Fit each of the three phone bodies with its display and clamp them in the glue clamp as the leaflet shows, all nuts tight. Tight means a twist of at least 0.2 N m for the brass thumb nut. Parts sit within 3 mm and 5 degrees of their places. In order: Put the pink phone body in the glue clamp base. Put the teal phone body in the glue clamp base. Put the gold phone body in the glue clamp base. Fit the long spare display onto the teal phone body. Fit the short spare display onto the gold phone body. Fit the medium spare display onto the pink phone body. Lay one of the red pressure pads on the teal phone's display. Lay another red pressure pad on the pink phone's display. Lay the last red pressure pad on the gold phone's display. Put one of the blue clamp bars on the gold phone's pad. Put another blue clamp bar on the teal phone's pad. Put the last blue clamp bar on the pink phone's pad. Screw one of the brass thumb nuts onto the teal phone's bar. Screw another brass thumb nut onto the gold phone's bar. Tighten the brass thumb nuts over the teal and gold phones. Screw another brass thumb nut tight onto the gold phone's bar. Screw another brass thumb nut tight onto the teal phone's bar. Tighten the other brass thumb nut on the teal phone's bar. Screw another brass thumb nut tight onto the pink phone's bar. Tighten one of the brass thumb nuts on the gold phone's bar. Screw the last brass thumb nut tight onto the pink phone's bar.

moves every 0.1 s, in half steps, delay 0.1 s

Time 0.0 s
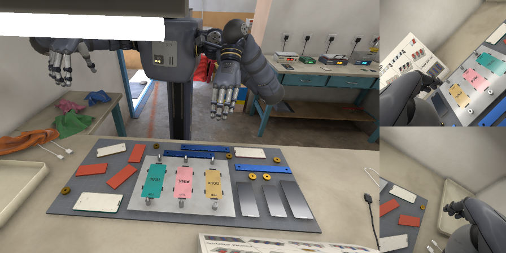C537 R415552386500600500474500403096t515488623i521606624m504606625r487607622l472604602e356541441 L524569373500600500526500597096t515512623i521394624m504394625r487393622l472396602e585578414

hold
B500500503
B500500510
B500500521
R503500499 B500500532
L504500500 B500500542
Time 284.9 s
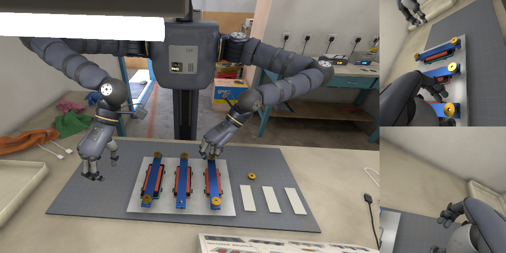C537 R442601333500600499456499410038t515520624i523573625m507573625r490540566l478539560e387527396 L523613363499600500589501546038t516480624i523427626m506427625r490460566l479461559e617554406

L502516501
L502520501
L500516500
L500510500
hold
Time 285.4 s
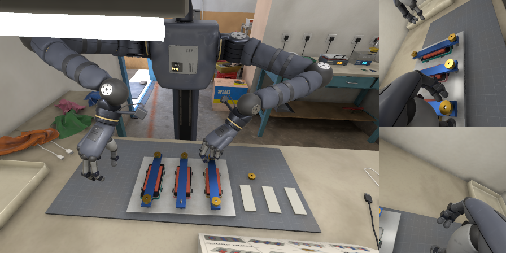C537 R442601333500600499456499410038t515520624i523573625m507573625r490540566l478539560e388527396 L523616363499600500589501546038t516480624i523427626m506427625r490460566l479461559e617556406

hold
hold
L500500500500502500500t499496500i501506499m500504500
L500500500500504500500
L500500500500506500500t500496500i500506500m500504500
L500498500500506500500t500496500i500504500m500504500
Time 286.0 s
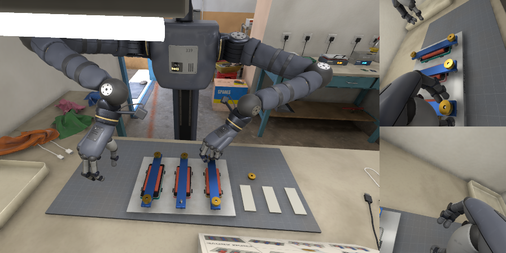C537 R442601333500600499456499410038t515520624i523573625m507573625r490540566l478539560e388527396 L523617363499600500590501544030t515477624i524432625m506431625r490460566l479461559e617556406

L500498500500506500500i500504500m500504500
L500500500500510500500t500496500i500505500m500504500
L500500500500522500500t500496500i500505500m500504500
L502498501500532500500t500496500i500499500m500504500
L502498501500538500500t500501500i500501499m500499500e490490486
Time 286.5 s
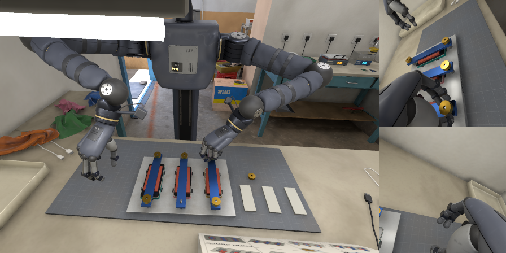C537 R442601333500600499456499410038t515520624i523573625m507573625r490540566l478539560e388527396 L523616363499600500595501532021t515472624i524437626m506436625r490460566l479461559e616556406

L499500502500540500500t501487496i498510497m500506497r500500499l500500499
L499500502500540500500t502475491i498516495m500511495r500500497l500500497
L500500500500540500500t502478492i498514496
L500500500500540500500t502475491i497516495m500510496r500500497l501500497
L500498500500540500500t501472489i496517494m499511495r500500497
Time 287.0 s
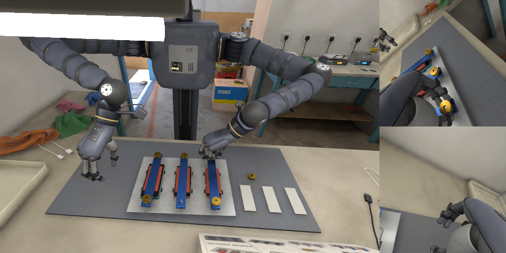C537 R442601333500600499456499410038t515520624i523573625m507573625r490540566l478539560e388527396 L523616363499600500600501496016t517469624i525438626m506438624r490460563l479461557e613556402

L500498500500540500500t500474490l501499498
L499498502500540500500t499471488i497519493m500511495r500500497l500500498
L499498502498540499500t498468485i497521491m501512494l500500498
L501500503498540499500t497467484i497522491m501512494r500499497l500500498
L501500503500540500500t495467484l500499498
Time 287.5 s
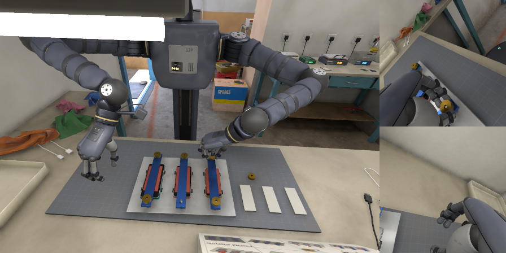C537 R442601333500600500456499410038t515520624i523573625m507573625r490540566l478539560e388527396 L523616363499600500592501461014t522467623i524437626m505441624r490460559l479461553e608558397

L502498504501540498500
L504498505501540498500t491468485m500510495r499499499l500499499e471494475
L504498505501542498500t489468485l500499499
L506498506498542499500t487469485r500499499
L506498506498540499500t485470484i495524490r500499499
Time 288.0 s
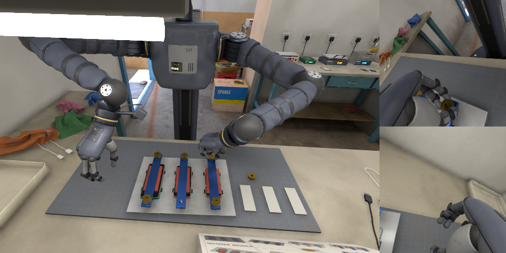C537 R442601333500600500456500410038t515520624i523573625m507573625r490540566l478539560e388527396 L522616363499600501573501431011t527466623i525437626m504443623r490458557l478459551e601558390

L502498501498524499500i495521491m501511494r500499499l500499500
L498498496t488471486i496515494m501517492
L496498495498502499500
Lt487472485i498516493m501518491
Lt494478491i499511496m501514494
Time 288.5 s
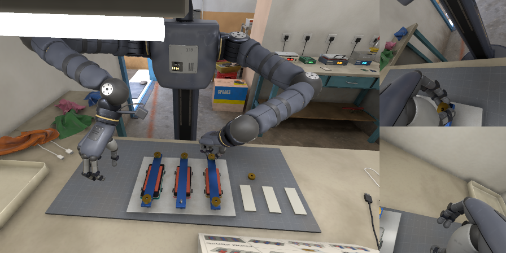C537 R443601333500600499456499410038t515520624i523573625m507573625r490540566l478539560e388527396 L524616364500600501562501421010t521465623i522443624m505437625r490457556l478458551e598559388

R497502498 Lt497492497i500503499m500505498
L491498492498492499500t502501500i500498501m499499500
L493498493498474499500t501502500i499497500m499498500
L494498494499454502500t499503500i499496500m499497500
L496498495499432502500t498503500i499496500m499496500e545492533
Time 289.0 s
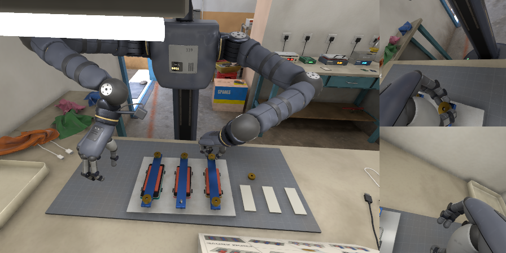C537 R442601333500600499456499410038t515520624i523573625m507573625r490540566l478539560e387527396 L523616364500600501570501429016t523468623i523439625m505435625r490457556l478458551e599559389

R503500499 L499498497498416499500t495511501i500489500m500491500r500500503l501502503
L501498498498410499500t492512501i501488500m501494500r500501504l500501503
L500500500500410500500i501491500r500502507l500501504
L499500502499412502500t497503500i501498500m501500500r500501504l500501502
L499500502499418502500t499499500m501500500r500499503l500500502
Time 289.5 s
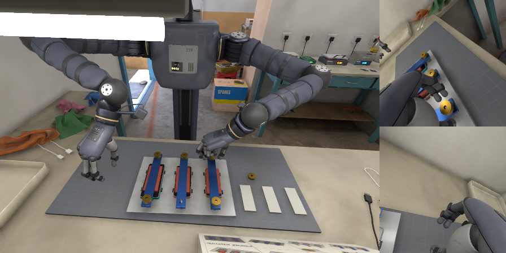C537 R443601333500600499456499410038t515520624i523573625m507573625r490540566l478539560e388527396 L523616363501600500600499497040t516481624i523425625m505427625r490459562l478459555e611556400

L499498502499446502500r500500502l501502503
L499498502499476502500i500501500r500500502
Ll501501503
Lr500501501
L500500500r500501501
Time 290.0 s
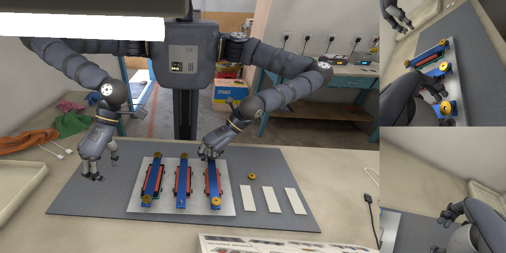C537 R443601333500600499456499410038t515520624i523573625m507573625r490540566l478539560e388527396 L523616363499600500595501530038t515480624i523427625m506427625r490459565l479461559e616555405

Lr500501501
L500500500500502500500t500496500i500504500m500505500
L500500500500504500500
L500500500500504500500t500496500i500504500m500505500
L500500500500504500500t500496500i500504500m500505500
L500500500500506500500t500496500i500504500m500505500
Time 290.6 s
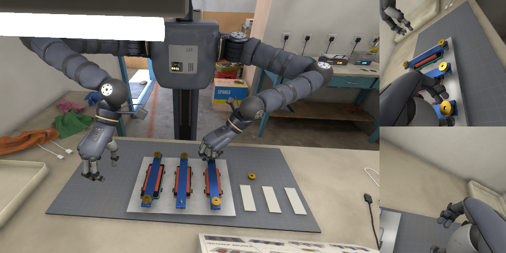C537 R443601333500600499456499410038t515520624i523573625m507573625r490540566l478539560e388527396 L523616363499600500596501527029t515475624i523431625m506432625r490460566l479461560e616555405

L500500500500508500500t500496500i500504500m500505500
L500500500500514500500t500496500i500504500m500505500
L500500500500524500500t500501500i500504500m500502500
L500500500500534500500i500505500m500499500
L500500500500538500500t500495499i500502500m500503499
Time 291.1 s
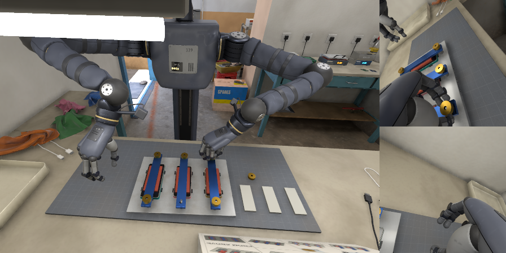C537 R443601333500600499456499410038t515520624i523573625m507573625r490540566l478539560e388527396 L523616363499600499599501513021t515473625i524437626m506438626r490460566l479461560e615556404

L502500501501540498500t501480494i499508497m499510496r500499498l500499498
L502500501501540498500t503471490i498513495m499514494r500500497l501500497
L500500500500540500500t502474490i498514495r500500497l501500497
L500500500500540500500t501474490m500513494r500500497l501500497
R499498502 L499500502500540500500t500473490i497515495m500514494r500500497
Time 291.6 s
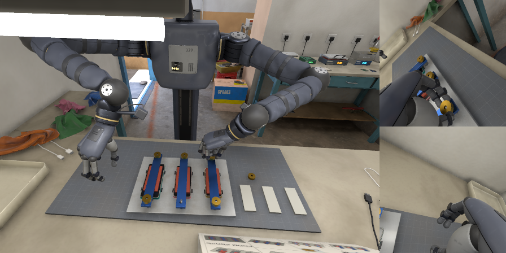C537 R443601333500600499456499410038t515520624i523573625m507573625r490540566l478539560e388527396 L523616363500600500597500477015t518469624i524438625m505440625r490460563l479461557e611558399

L501500503500538500500t499470487i497517493m500515493r500500497l500500498
L501500503500538500500t497466484i497519492m500515492r500500497l500500498e475498477
L502500504501540498500t496465483i497520492m500515492l500500498
L502500504501542498500r500499498l500499498
L502500504500542500500t493467484
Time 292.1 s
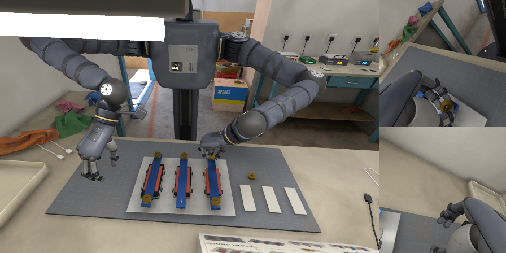C537 R442601333500600499456499410038t515520624i523573625m507573625r490540566l478539560e388527396 L523616363499600500583501444012t523467623i525437625m503443624r491460558l479461553e604558393

L502498504500540500500
L502498504501540498500t489468484i496522491m502512493r499499499l500499499
L504498505499542497500
L504498505498542499500t485468485e471494479
L502498501498534499500t485469485i496519492m501515492r500499499l500499499
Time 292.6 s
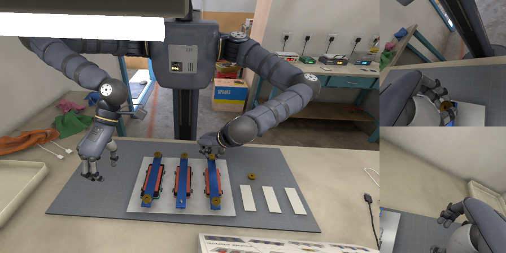C537 R442601333500600499456499410038t515520624i523573625m507573625r490540566l478539560e388527396 L523616364499600501558501418010t526465623i525440625m504441624r490458557l479459551e597560388

L500500500500520500500t484469485i496516493m501517491
hold
R499500502 L497498498498502499500i497517493m504518490r500499499
Lt485471485m505519489
Lm504519490
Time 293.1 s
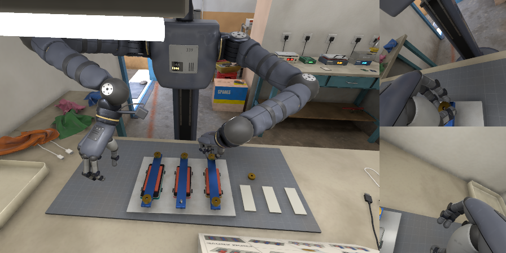C537 R443601333500600499456499410038t515520624i523573625m507573625r490540566l478539560e388527396 L523616364499600500547501412009t525464623i524440625m503441625r490457556l478458551e594559386

Li497516493m501517491
Lt491473488i497514495m501515493
Lt495489496i498506498m501506497
L500498500t500501500i500499500m501500500
R501500498 L500496500t499503500i500499500m500498500
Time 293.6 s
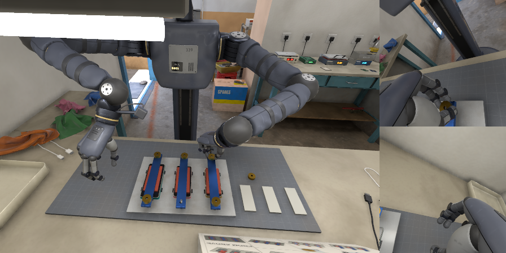C537 R442601333500600499456499410038t515520624i523573625m507573625r490540566l478539560e387527396 L523616363500600500547500412010t528465623i525439625m504441625r490457555l478458551e593559385

L502494501t498503500i500498500m500497500
L502488501t498504500i500497500m500496500
L502480501t493511501i500490500m501489500r500502504l500502503
R499500502 L500484500t491512502i499490500m501488500r500501503l500501503
Lt492508501i499494500m502492500r500502506l501502506
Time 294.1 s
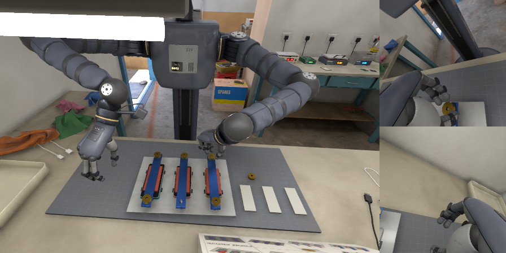C537 R443601333500600499456499410038t515520624i523573625m507573625r490540566l478539560e388527396 L523613363500600500547500412028t523474623i525431625m504431625r490458558l478459552e594558385

Lt494503500m502498500r500500504l501501503
Lr500501503l500500502
L502500501r500500502l500500502
L512492496500488500500r500500502
L529484488500474500500r500500502
